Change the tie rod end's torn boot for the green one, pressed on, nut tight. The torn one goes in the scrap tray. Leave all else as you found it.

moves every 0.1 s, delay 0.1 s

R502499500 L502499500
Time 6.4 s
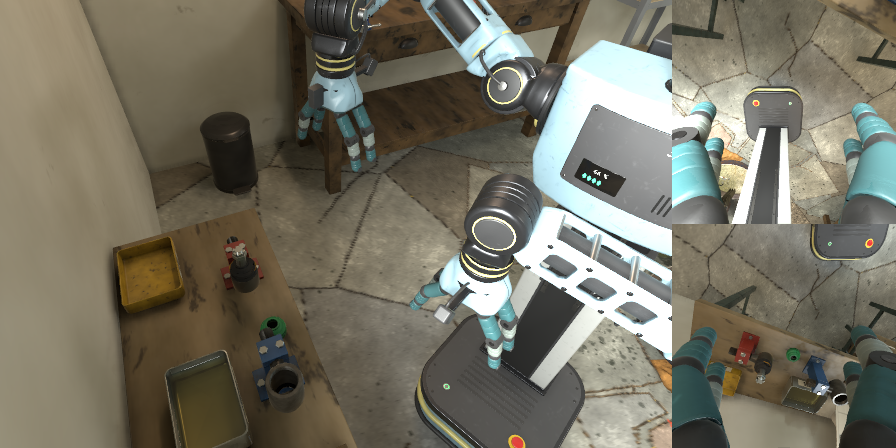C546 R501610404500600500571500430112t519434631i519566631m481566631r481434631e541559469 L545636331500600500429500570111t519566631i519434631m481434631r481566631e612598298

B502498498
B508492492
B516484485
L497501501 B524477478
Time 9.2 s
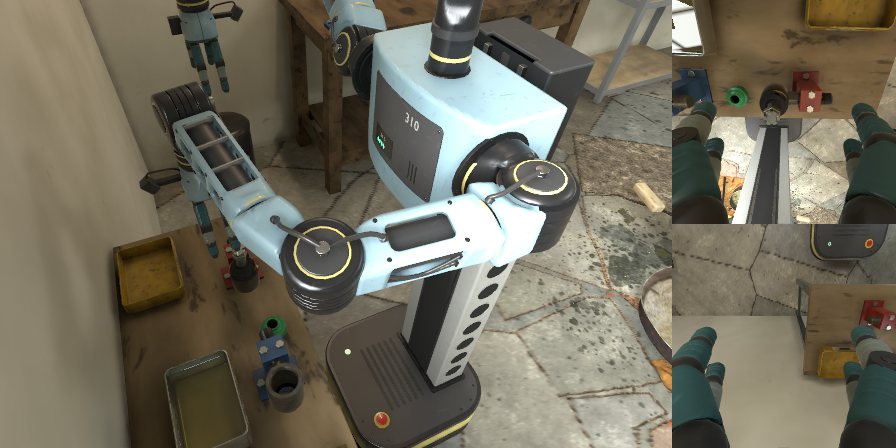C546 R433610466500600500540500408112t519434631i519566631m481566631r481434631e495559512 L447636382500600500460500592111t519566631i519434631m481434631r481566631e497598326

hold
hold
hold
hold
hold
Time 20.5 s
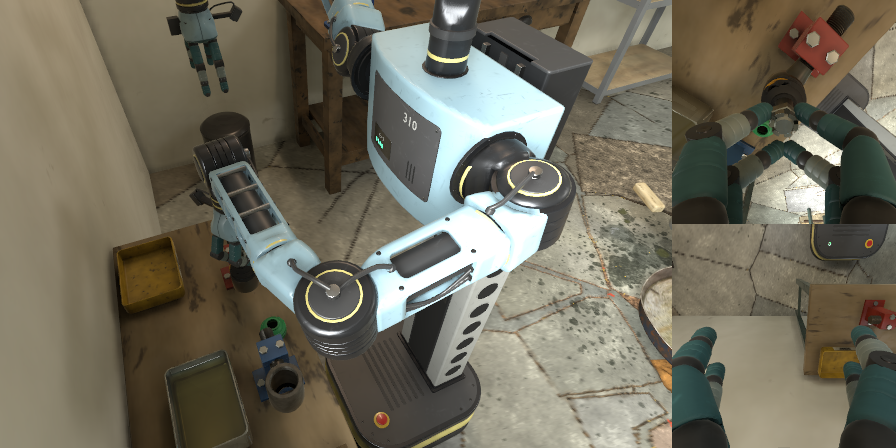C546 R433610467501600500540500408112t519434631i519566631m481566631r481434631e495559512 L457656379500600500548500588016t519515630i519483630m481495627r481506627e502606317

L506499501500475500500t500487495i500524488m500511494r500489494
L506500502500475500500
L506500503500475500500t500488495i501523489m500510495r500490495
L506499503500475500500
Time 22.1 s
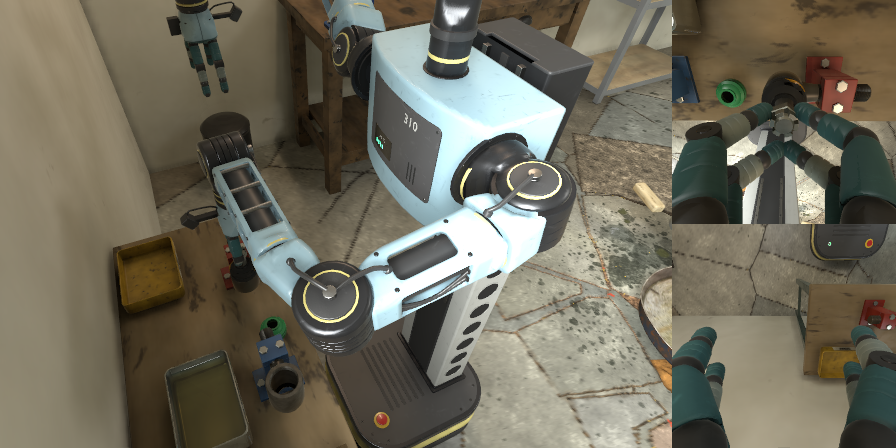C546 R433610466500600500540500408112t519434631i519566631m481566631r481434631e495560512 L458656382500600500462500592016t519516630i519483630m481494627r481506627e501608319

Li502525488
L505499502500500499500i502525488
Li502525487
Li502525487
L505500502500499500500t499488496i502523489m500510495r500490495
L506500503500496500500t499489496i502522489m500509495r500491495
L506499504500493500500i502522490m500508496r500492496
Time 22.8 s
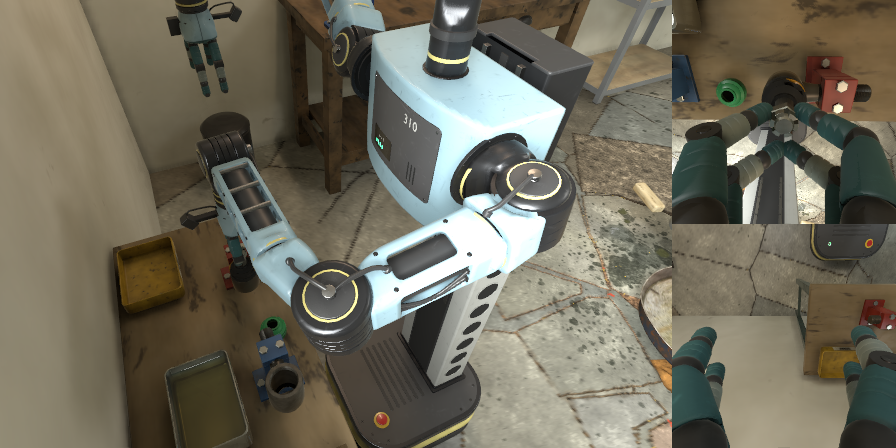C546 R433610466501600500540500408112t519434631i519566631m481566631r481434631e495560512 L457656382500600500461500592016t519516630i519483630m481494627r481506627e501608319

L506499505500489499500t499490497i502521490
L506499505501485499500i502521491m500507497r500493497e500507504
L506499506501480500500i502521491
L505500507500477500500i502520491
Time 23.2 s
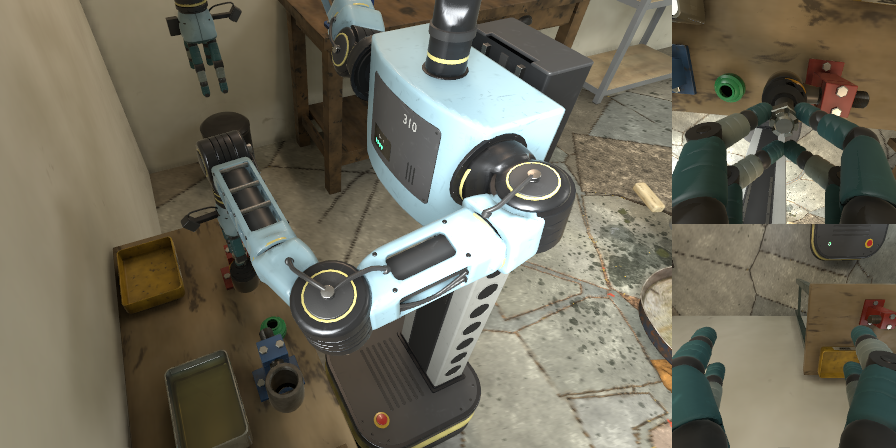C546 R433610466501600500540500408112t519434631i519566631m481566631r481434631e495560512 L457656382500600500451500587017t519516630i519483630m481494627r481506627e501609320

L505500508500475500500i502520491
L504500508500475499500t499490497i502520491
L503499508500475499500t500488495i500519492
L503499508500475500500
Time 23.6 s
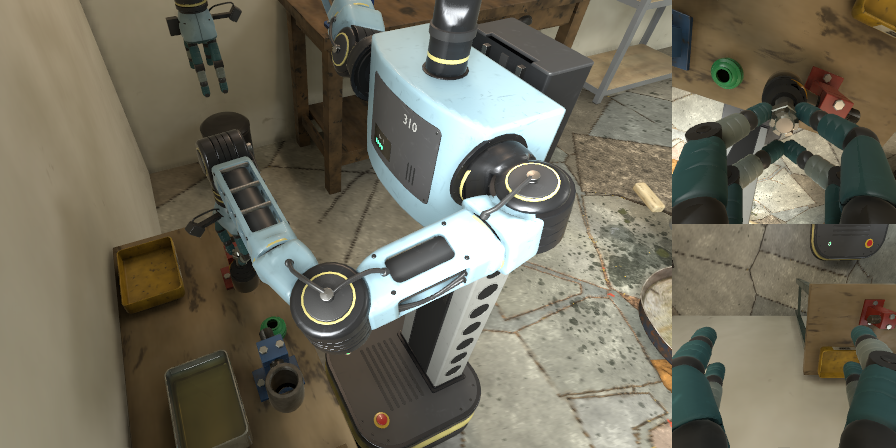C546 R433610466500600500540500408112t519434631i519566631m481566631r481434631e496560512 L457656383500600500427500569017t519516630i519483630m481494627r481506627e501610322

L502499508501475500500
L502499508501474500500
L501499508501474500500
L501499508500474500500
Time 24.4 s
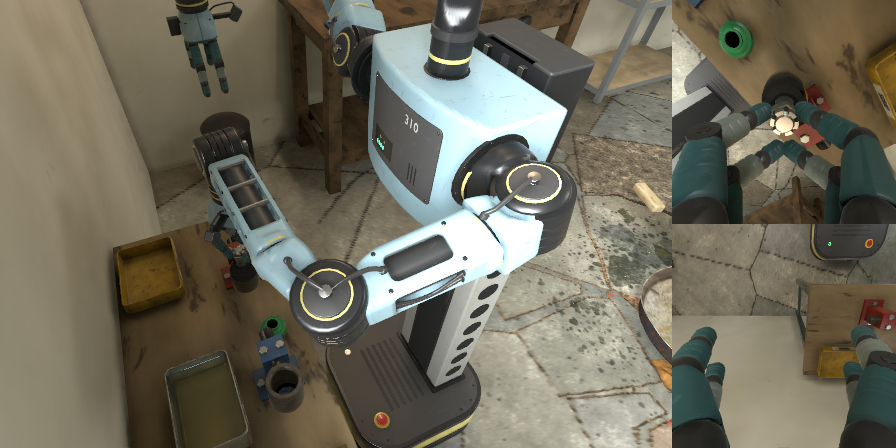C546 R433610466500600500540500408112t519434631i519566631m481566631r481434631e495560512 L456656384500600499402500518017t520516630i519483631m481494627r481506627e500612324

L498499507500474500500
L498499507500474500500
L497499506500474500500
L497499506501474500500
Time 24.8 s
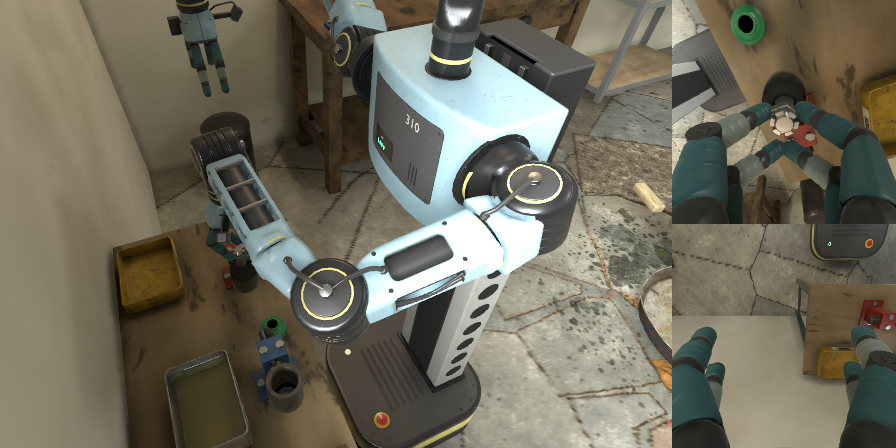C546 R433610466500600500540500408112t519434631i519566631m481566631r481434631e495560512 L455656384500600499400500493017t520516630i519483631m481494627r481506627e500612325

L497499506501474500500e498495502
L496499505501475501500
L496499505500475501500
L496499504500474500500
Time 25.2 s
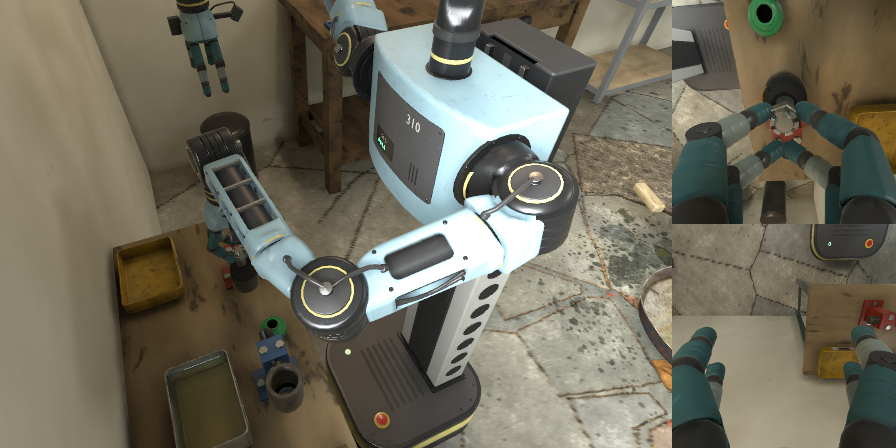C546 R434610466500600500540500408112t519434631i519566631m481566631r481434631e495560512 L454656384500600500408500461017t520516630i519483631m481494627r481506627e500611325

L495499504500474500500
L495499503501474500500
L495499503501474501500
L494499502500474501500
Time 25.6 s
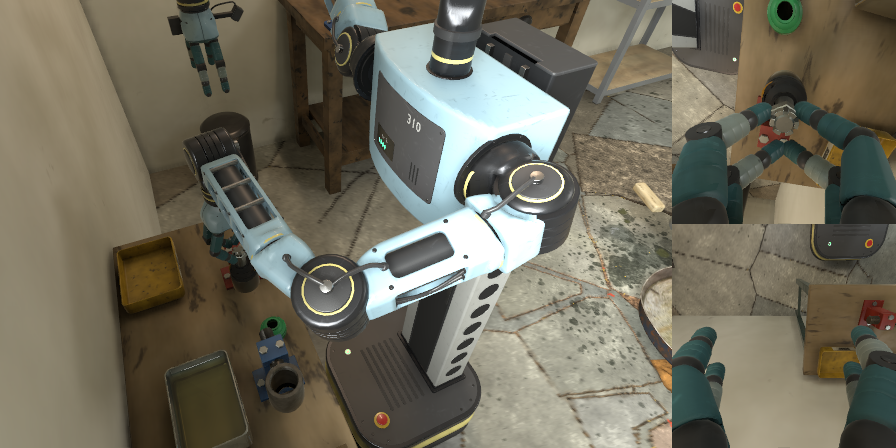C546 R434610466500600500540500408112t519434631i519566631m481566631r481434631e495560512 L453656383501600500423500437017t520516630i519483631m481494627r481506627e500612326

L494499502500474501500
L494499501500474501500
L494499501500474501500
L494499500501474500500
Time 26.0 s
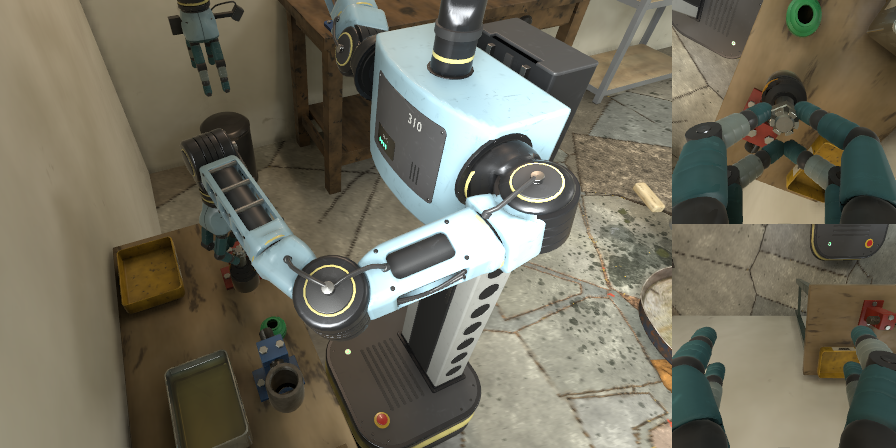C546 R434610466500600500540500408112t519434631i519566631m481566631r481434631e495559512 L452656383500600499444500417017t520516630i519483631m481494627r481506627e500613326

L495499500501474500500
L495499499500474501500
L495499499500474501500e499494498
L495499499500475501500e499492497
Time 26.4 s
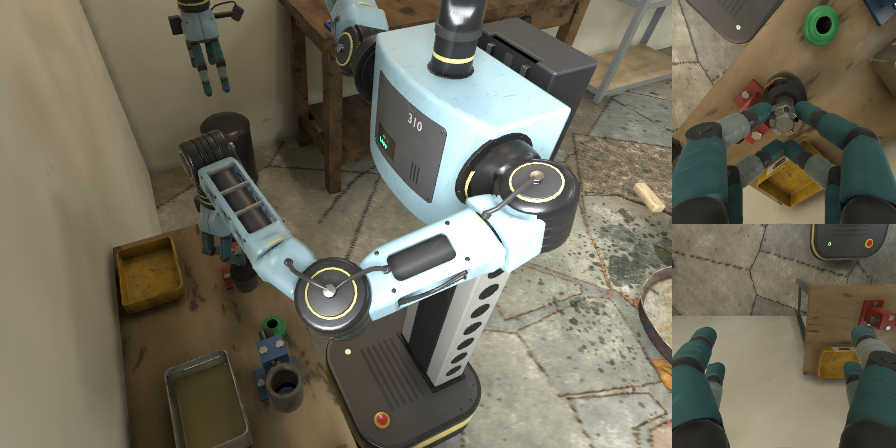C546 R434610466500600500540500408112t519434631i519566631m481566631r481434631e495559512 L452656382501600500470500405017t520516630i519483631m481494627r481506627e500613325

L495499498500477501500
L495499498500481501500
L495499499500485500500
L495499499500490500500
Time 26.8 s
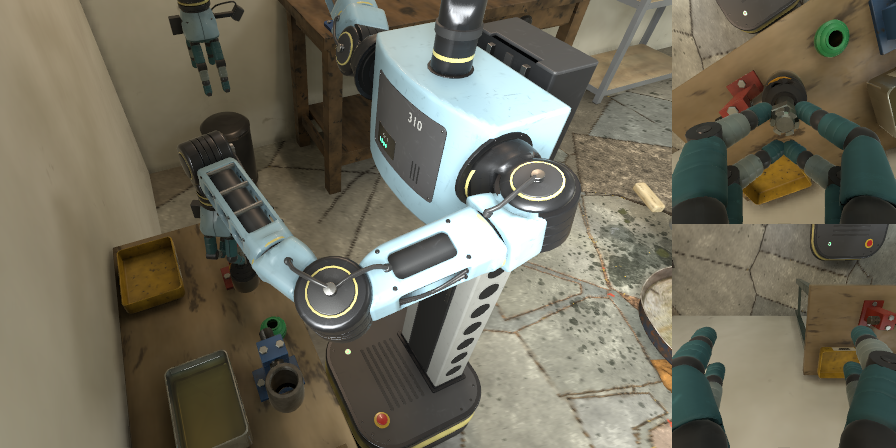C546 R434610466500600500540500408112t519434631i519566631m481566631r481434631e495559512 L452656381500600500491500400017t520516630i519483630m481494627r481506627e500612325

hold
L495499500501497501500
hold
hold
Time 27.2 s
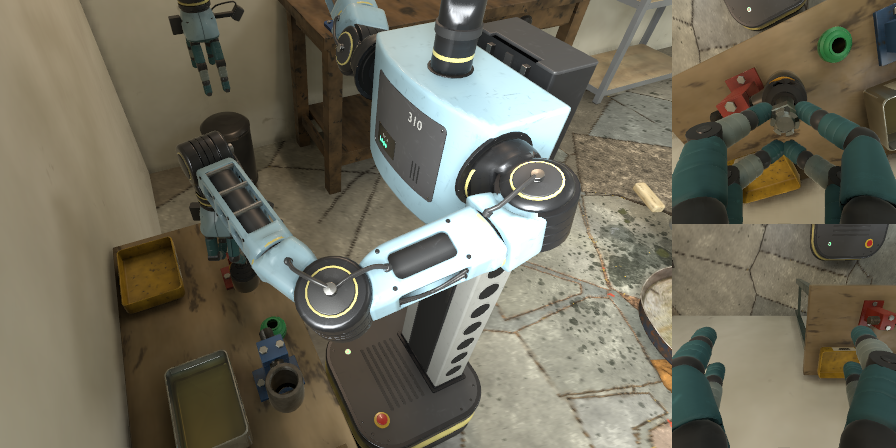C546 R434610466500600500540500408112t519434631i519566631m481566631r481434631e495559512 L452656381501600500500500400017t520516630i519483630m481494627r481506627e500612324

hold
Lt499493498i500510496m500504498r500496498
Lt500499500i500501500m500501500r500499500
Lt500502500i500498500m500498500r500502500
Lt500503500i500496500m500496500r500504500
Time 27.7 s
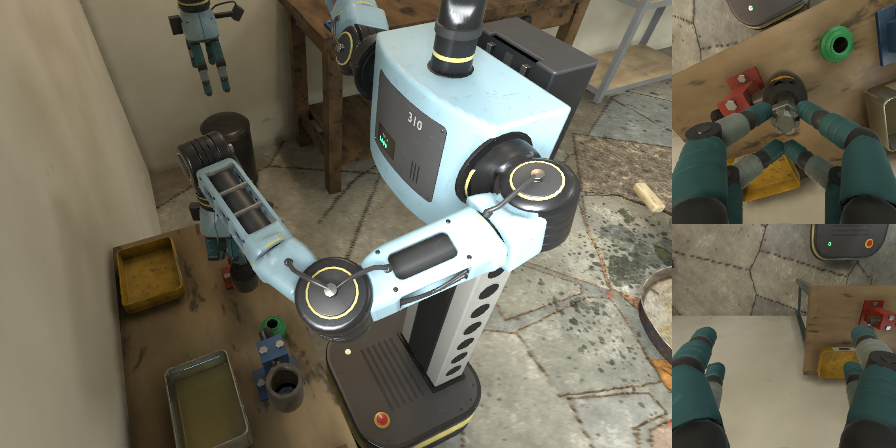C546 R434610466500600500540500408112t519434631i519566631m481566631r481434631e495559512 L451656381500600500500500400020t520518631i519482631m481493628r481507627e500612324

Lt499508499i500492499m500487501r500513501
Lt499510500i500491500m500483503r500516503
Lt498510500i500493500m500484503r500515503
Lt499503500r500511502
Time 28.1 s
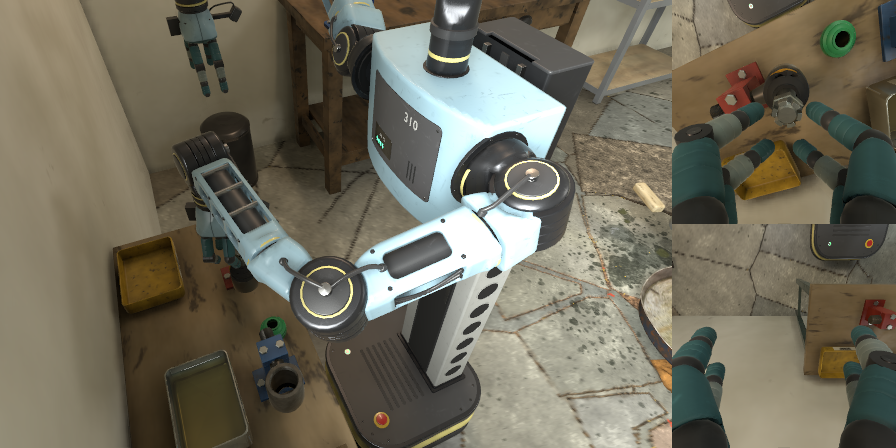C546 R433610467500600500540500408112t519434631i519566631m481566631r481434631e495559512 L450656381500600500500500400037t520528630i519474631m481481629r481519629e500612325

Lt499499500m500494501
hold
L501500499
hold
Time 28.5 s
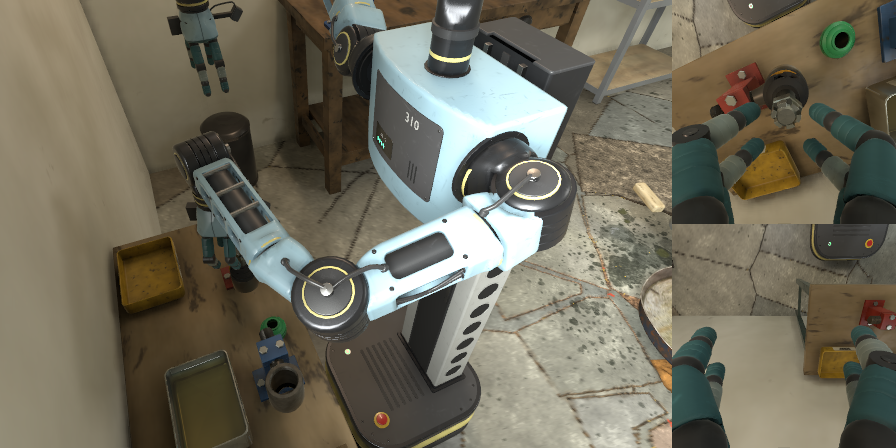C546 R433610467500600500540500408112t519434631i519566631m481566631r481434631e495559512 L450656381500600500500500400040t519529631i519472631m481473631r481527630e500612324

Lm500499500
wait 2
L501499500500506500500
L501500502500512500500
L502499504500522500500
L503499505500530500500
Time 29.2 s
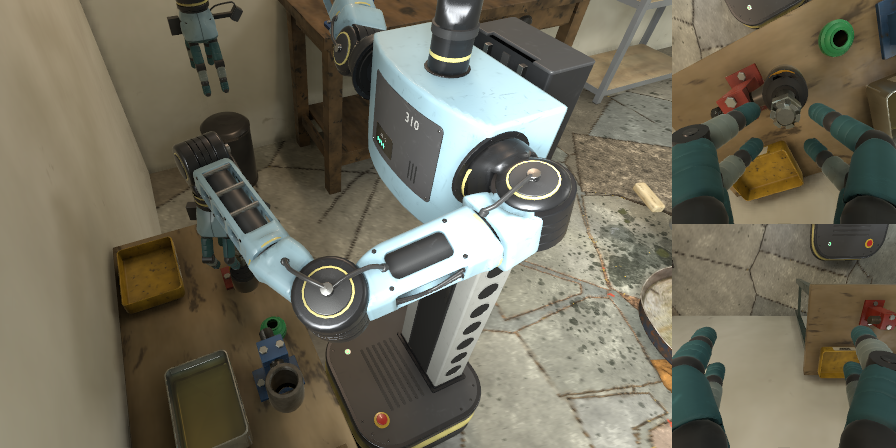C546 R433610467500600500540500408112t519434631i519566631m481566631r481434631e495559512 L450656382500600500492500400040t518528631i519472631m481472631r481527631e500612325

L504499506500540500500
L505499507500548500500
L506500507500553500500r500501500
L507499506500555500500
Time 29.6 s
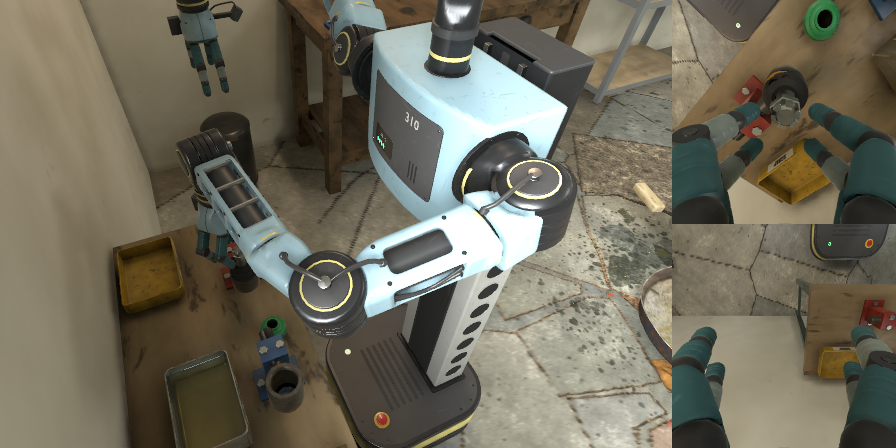C546 R433610467500600500540500408112t519434631i519566631m481566631r481434631e495559512 L451656383500600500456500410040t518528631i519472631m481472631r481527631e500610325

L508500505500555500500
L509500504500556500500
L510499503501556500500
L510499502501556500500
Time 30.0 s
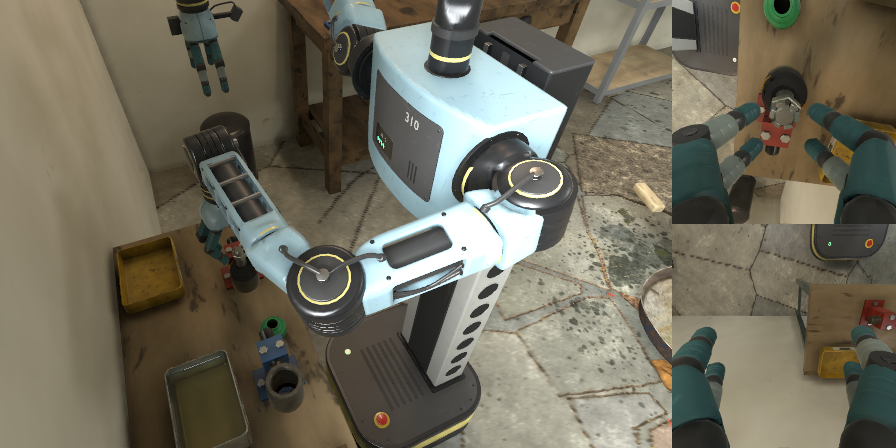C546 R433610467500600500540500408112t519434631i519566631m481566631r481434631e495559512 L453656385500600500412500452040t518528631i519472631m481472631r481528631e499608325

L510499500500556500500
L510499499500556500500
L511499498500556500500
L511499496500556500500
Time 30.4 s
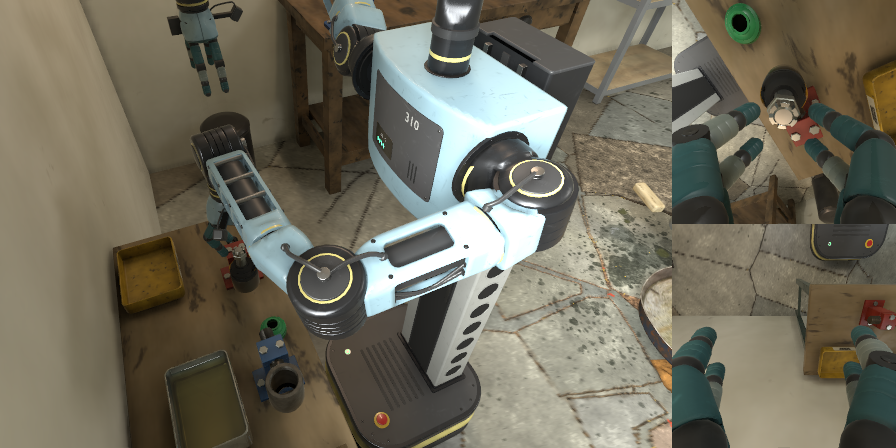C546 R433610467500600500540500408112t519434631i519566631m481566631r481434631e495559512 L455656385500600500401500514040t518528631i519472631m481472631r481528631e499607323

L510499495500556500500
L509499494500556500500e503498492
L508500493500556500500e503500493
L506500492500556500500
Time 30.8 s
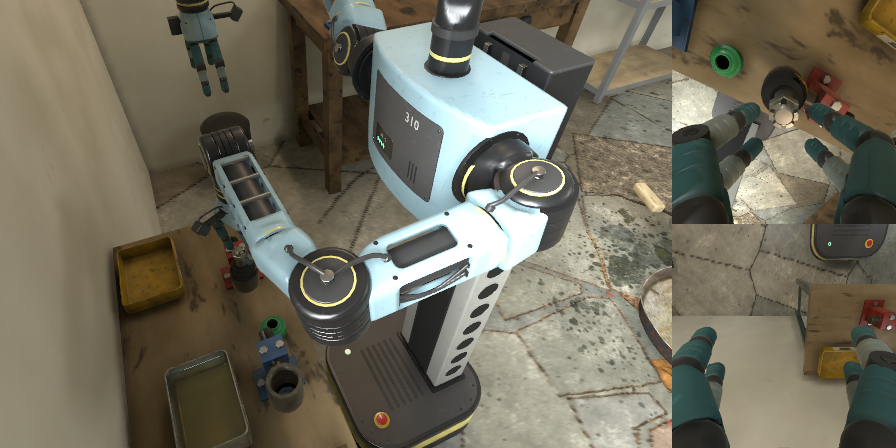C546 R433610467500600500540500408112t519434631i519566631m481566631r481434631e495559512 L458656384500600500428500570040t518528631i519472631m481472631r481528631e500605321

L505500490500556499500
L503499490500556499500
L502499490500556500500
L501499490501556500500
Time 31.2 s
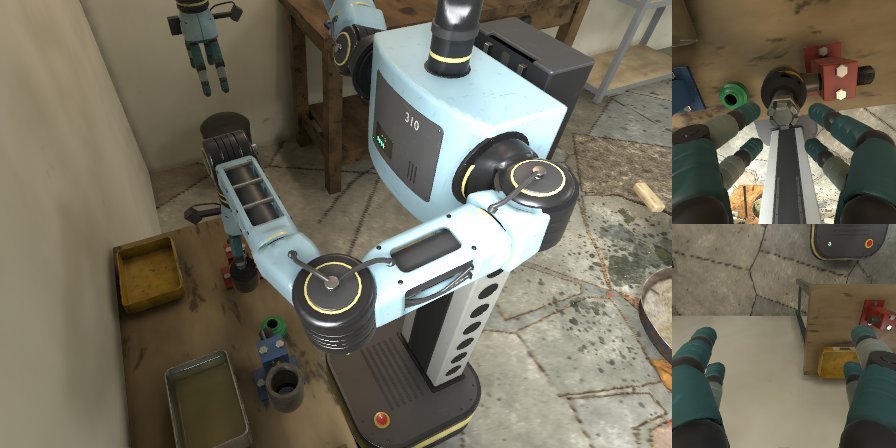C546 R433610467500600500540500408112t519434631i519566631m481566631r481434631e495559512 L459656382500600499483501599040t518528631i519472631m481472631r481528631e501604318

L500500491501556500500
L499500491500556500500
L496500491500556500500
L495499492500556500500
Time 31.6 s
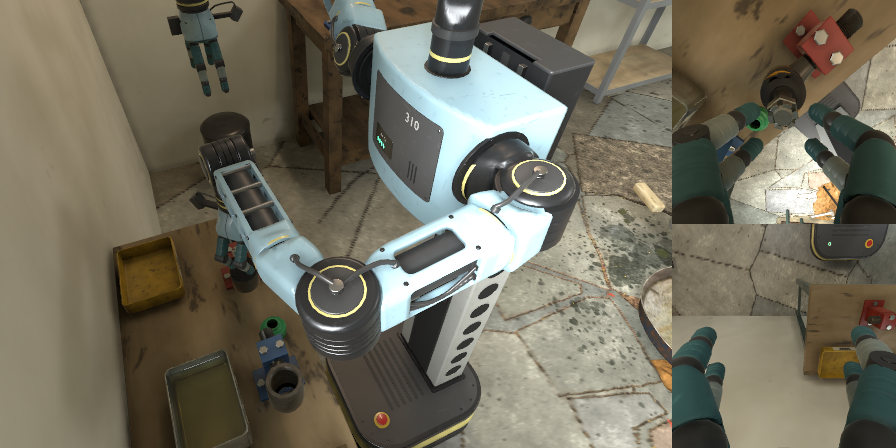C546 R433610467500600500540500408112t519434631i519566631m481566631r481434631e495559512 L459656379500600500545500589040t518528631i519472631m481472631r481528631e502603315

L494499494500556500500
L494499495500556500500
L493499496500556500500
L492499497500556500500
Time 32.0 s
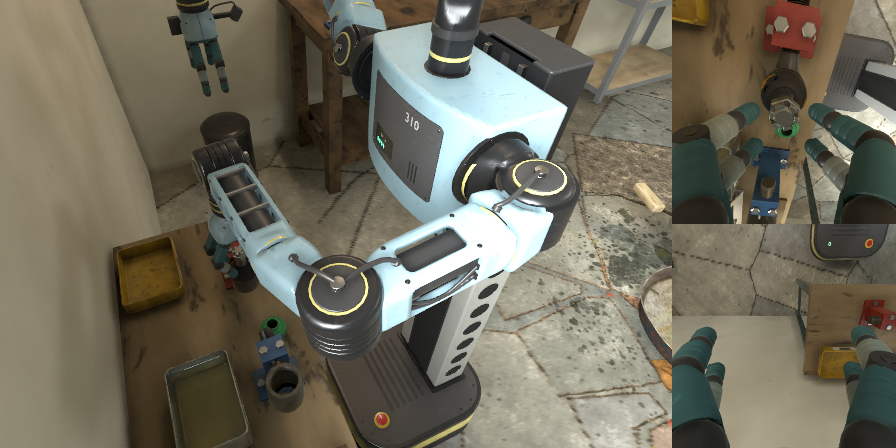C546 R433610467500600500540500408112t519434631i519566631m481566631r481434631e495559512 L457656377500600500589500546040t518528631i519472631m481472631r481528631e502601315

L492499499500556500500
L492500500500555500500
L493500500500550500500
L495500501500544500500
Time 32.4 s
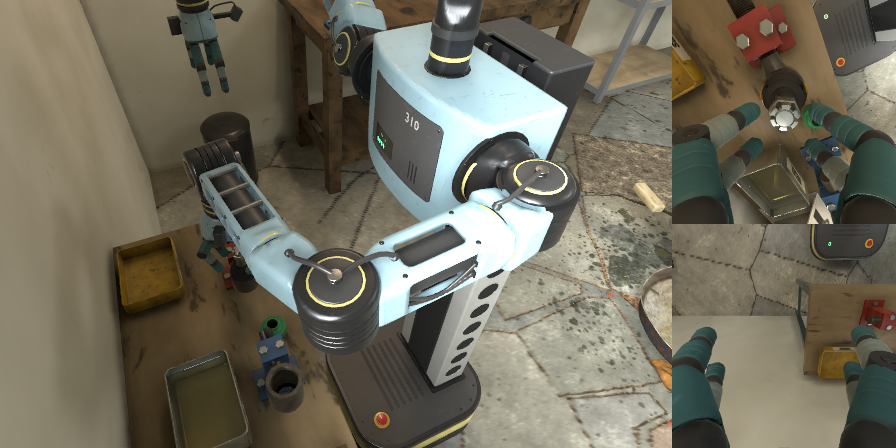C546 R433610467500600500540500408112t519434631i519566631m481566631r481434631e495559512 L454656376500600500597499478040t518528631i519472631m481472631r481528631e501600317

L497499502500534500500
L498499502500526500500
L499499501500516500500
hold
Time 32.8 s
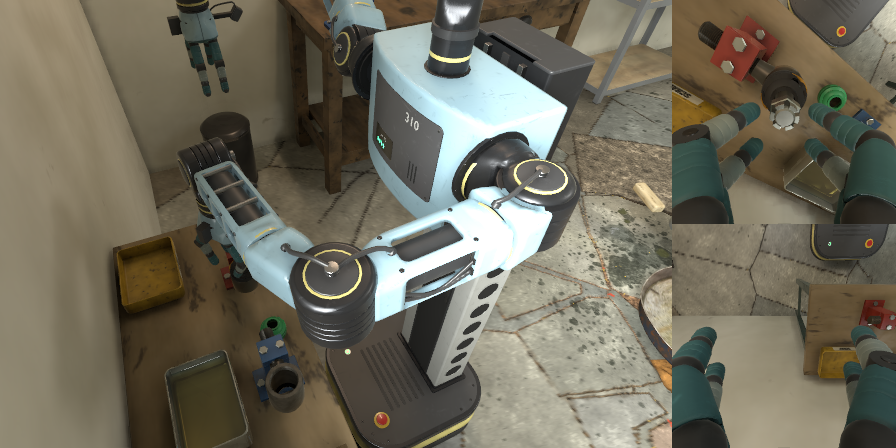C546 R433610467500600500540500408112t519434631i519566631m481566631r481434631e495559512 L452656377501600499584499445040t518528631i519472631m481472631r481528631e501599318

hold
hold
hold
L502500500501502501500t500496500i500504500m500504500r500496500
L502499501501504501500
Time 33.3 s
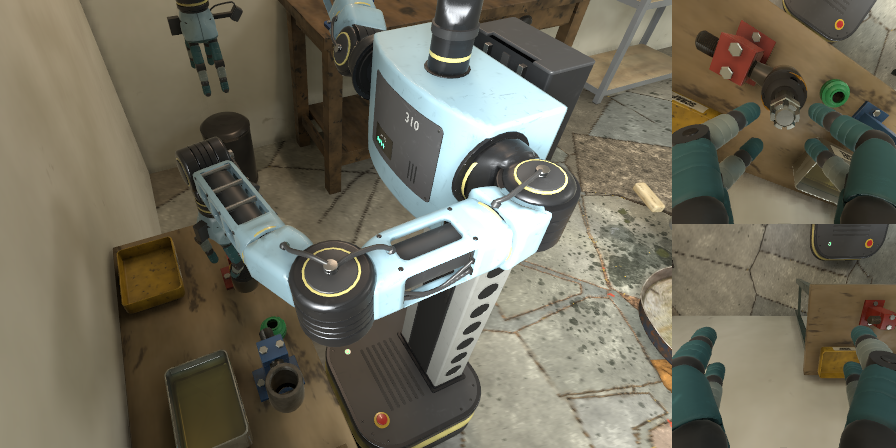C546 R433610467500600500540500408112t519434631i519566631m481566631r481434631e495559512 L452656377501600499579499439040t518528631i519472631m481472631r481528631e500599318

L501499500500504500500t500496500i500504500m500504500
L501499500t500496500i500504500m500504500r500496500
L501500500500501500500t500496500i500504500m500504500
Lt500496500i500504500m500504500r500496500
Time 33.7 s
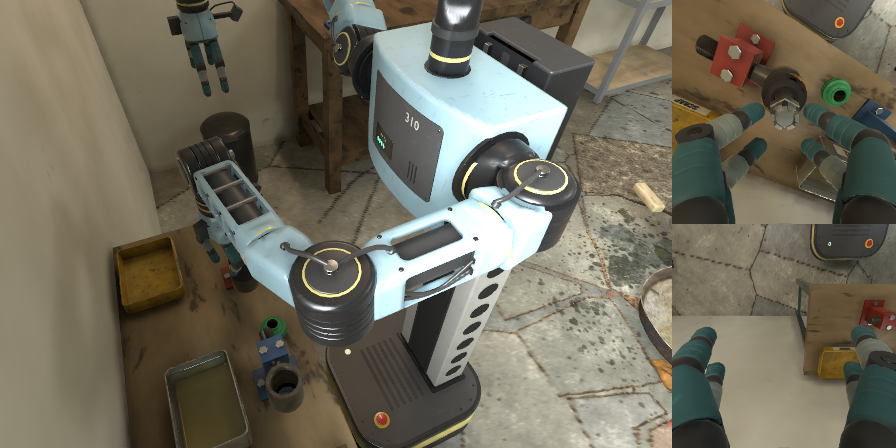C546 R433610467500600500540500408112t519434631i519566631m481566631r481434631e495559512 L452656377500600500577500436031t518524631i519476631m481477631r481524630e500599318

Lt500496501i500504501m500504501r500496501
Lt500501500i500504500m500504500
Lt500502500i500499500m500504500r500496500
Li500499500m500505500r500495500
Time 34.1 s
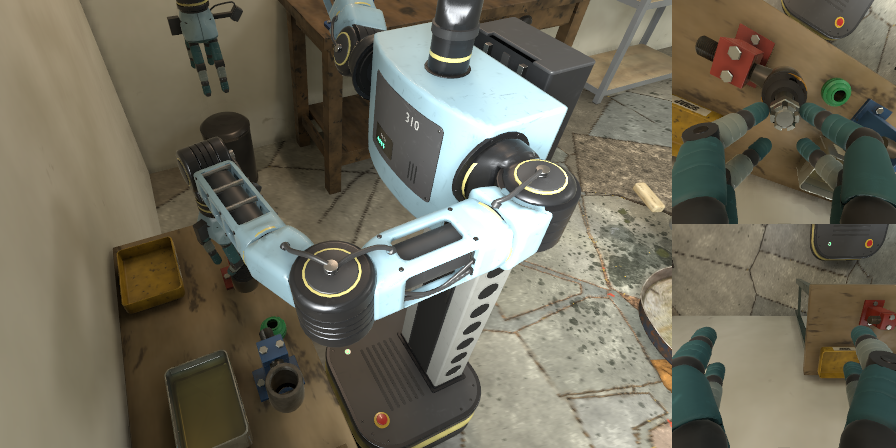C546 R433610466500600500540500408112t519434631i519566631m481566631r481434631e495559512 L452656378500600500577500436025t518521631i519480631m481481631r481520631e501599318

Lm500505500r500495500
L502499499m500505500r500495500
Lm500505500r500495500
Lm500505500r500495500
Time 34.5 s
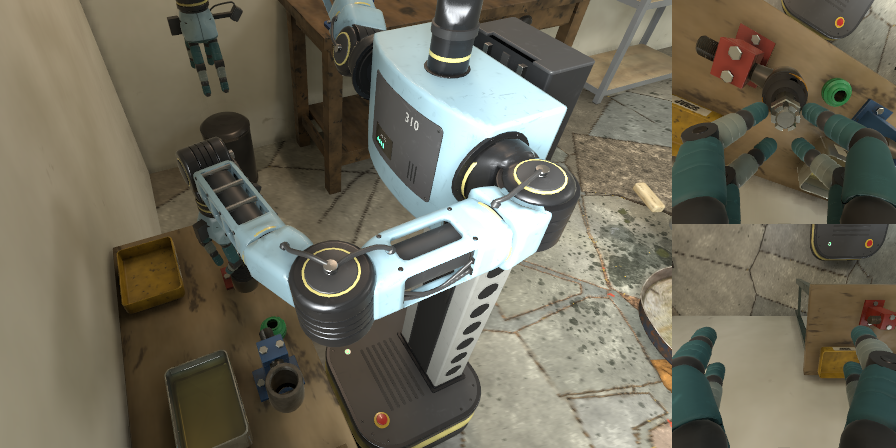C546 R433610467500600500540500408112t519434631i519566631m481566631r481434631e495559512 L452656378500600500577500436028t518523631i519479631m481486631r481514631e501599318

Lm500505500r500495500
Lm500505500r500495500
Lm500505500r500495500
Li500501500m500502500r500497500
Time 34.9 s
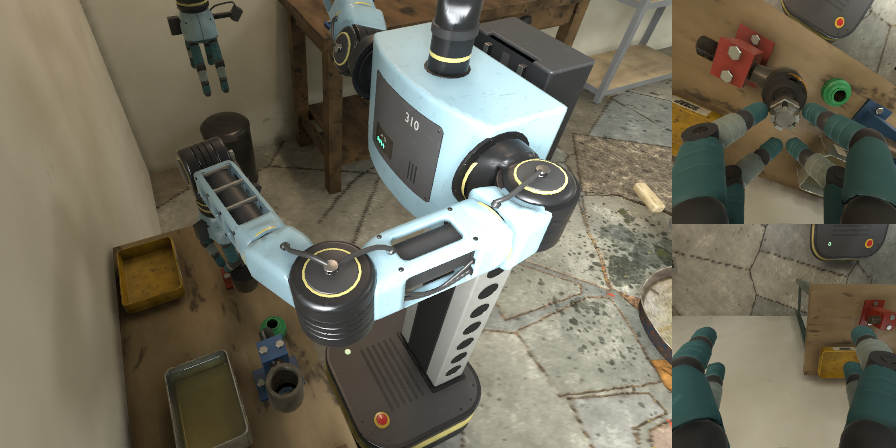C546 R433610467500600500540500408112t519434631i519566631m481566631r481434631e495559512 L452656378500600500577500436028t518523631i519479631m481492631r481509631e501599318

Lt500496499i500507498m500505498r500495498
Lt500495500i500505500m500503500r500497500
Li500501500
Lt500499500i500503499m500504498r500496498
Lt500496498i500509497m500509495r500491495
Lt500493497i500515495m500513493r500486493
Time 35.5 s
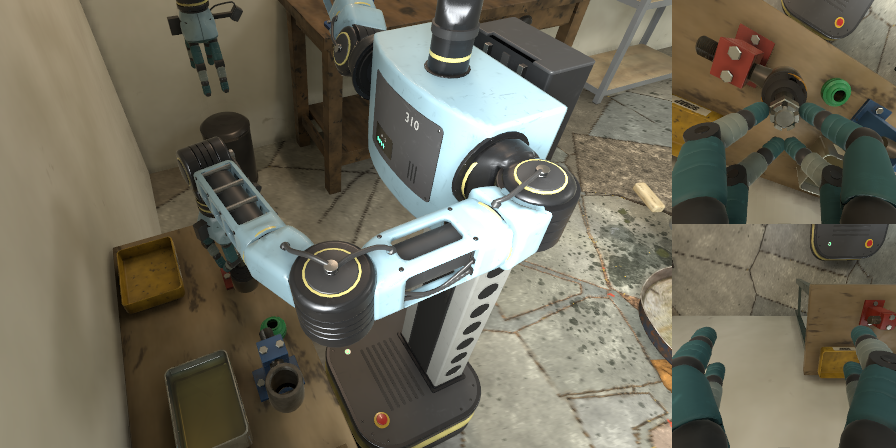C546 R433610467500600500540500408112t519434631i519566631m481566631r481434631e495559512 L452656378500600500577500436025t518521631i519480631m481494632r481507632e501599318

Lm500513493
Lm500514493r500486493
Lt500492498
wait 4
L502499499500497500500
L503499498500492500500
L503499497500486500500
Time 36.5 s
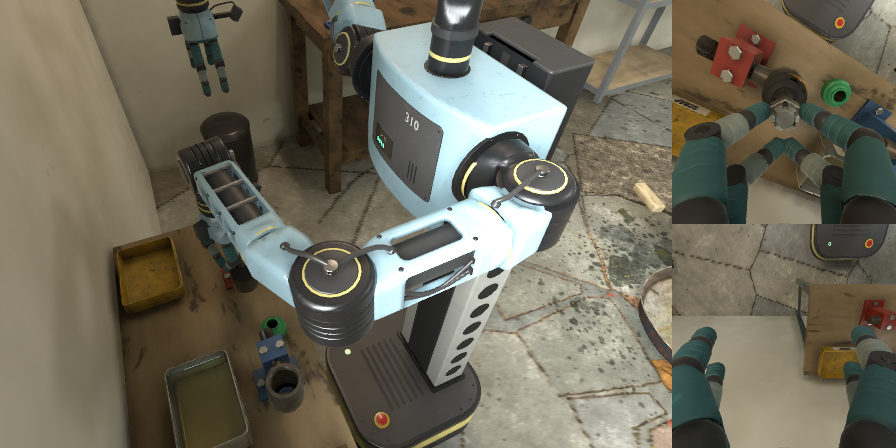C546 R433610467500600500540500408112t519434631i519566631m481566631r481434631e495559512 L452656378500600500579500438022t518520631i519481631m481495631r481506631e501599318

L504499497500481500500
L505499497500476500500
L506499497500471500500
L507499497500468500500
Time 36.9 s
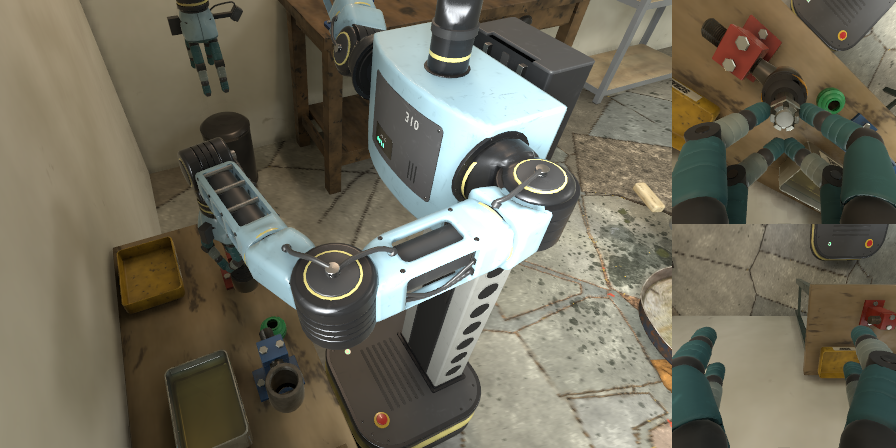C546 R433610467500600500540500408112t519434631i519566631m481566631r481434631e495559512 L453656377500600500590500456022t518520631i519481631m481495631r481506631e501599317

L507499497500466500500
L508499497500465500500
L508499498500465500500
L508499498500465500500
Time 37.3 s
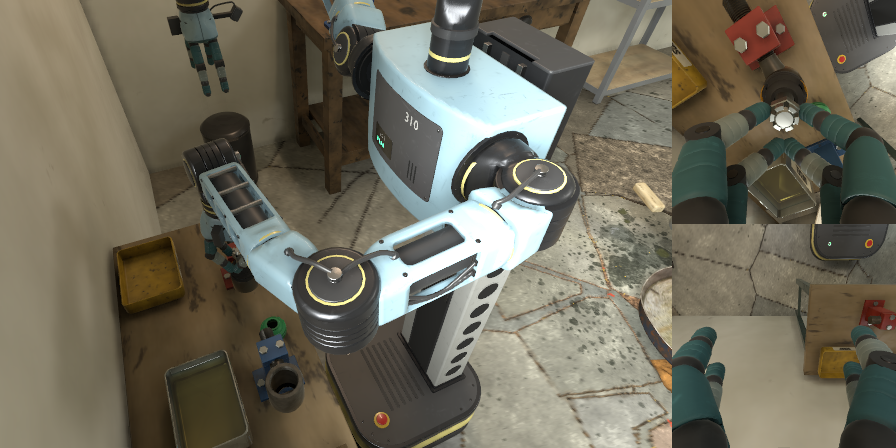C546 R433610467500600500540500408112t519434631i519566631m481566631r481434631e495559512 L454656377500600500600500492022t518519630i519481631m481495631r481506631e502600316

L508499499500465500500
L508499501500466500500
L507499502500466500500
L507499503500466500500e500506501
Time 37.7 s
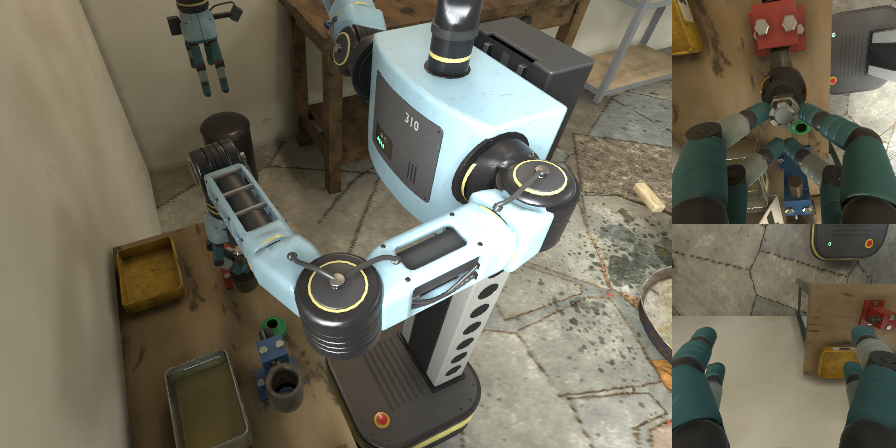C546 R433610466500600500540500408112t519434631i519566631m481566631r481434631e495559512 L456656376500600500594500535020t518518630i519482631m481495631r481506631e502600315

L507499503500466500500
L507499503500465500500
L506499503500465500500
L506499504500465500500
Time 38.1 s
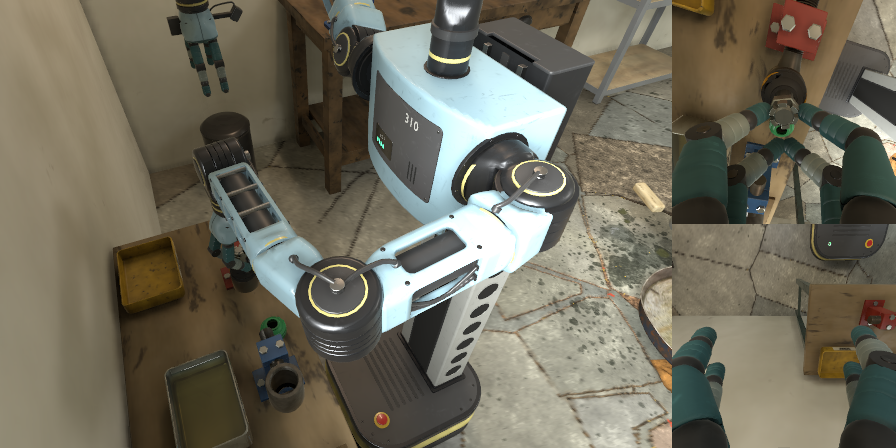C546 R433610467500600500540500408112t519434631i519566631m481566631r481434631e495560512 L458656377500600500573500569019t518518630i519482631m481495631r481506631e502602315

L505499504500466500500
L505499504500466500500
L504499505500466500500
L504499505500466501500
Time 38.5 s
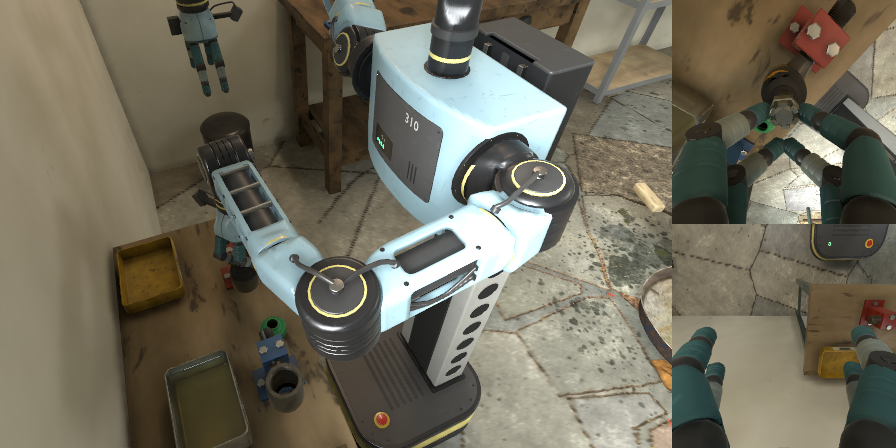C546 R433610467500600500540500408112t519434631i519566631m481566631r481434631e495560512 L459655379501600500542500591019t518518630i519482631m481495631r481506631e502603316

L503499505500466501500
L503499505500465501500
L502499505500465500500
L502499505500465500500
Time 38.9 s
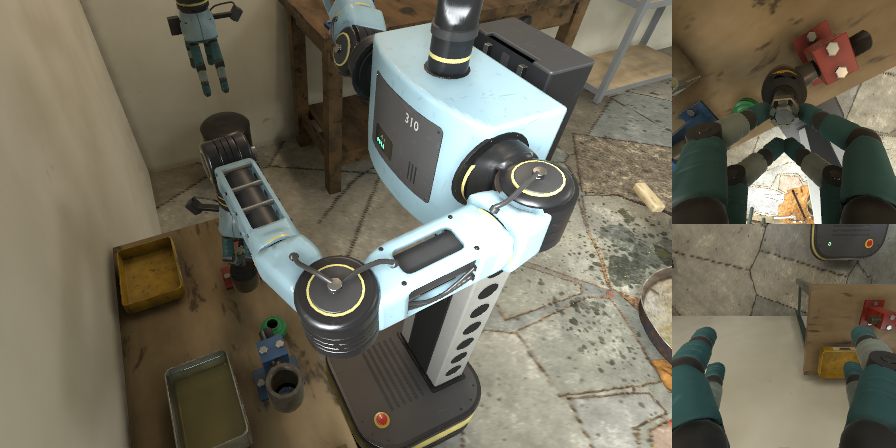C546 R433610467500600500540500408112t519434631i519566631m481566631r481434631e495560512 L460655380500600500504500600019t518518630i519482631m481495631r481506631e502603317

L501499505500466500500
L500499505500466500500
L500499505500466500500t500496498m500512494r500488494
L500499505500465500500t500495498i500513495m500513493r500486493
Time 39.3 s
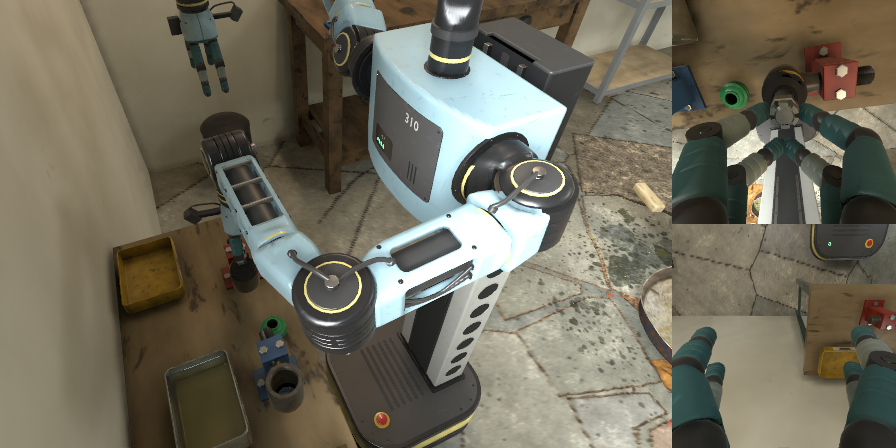C546 R433610467500600500540500408112t519434631i519566631m481566631r481434631e495560512 L459655382501600500466500594019t518518630i519483631m481495631r481506631e501604318

L499499505500465501500
L499499504500465501500t500493498m500514493
L498499504500466501500
L498499504500466500500
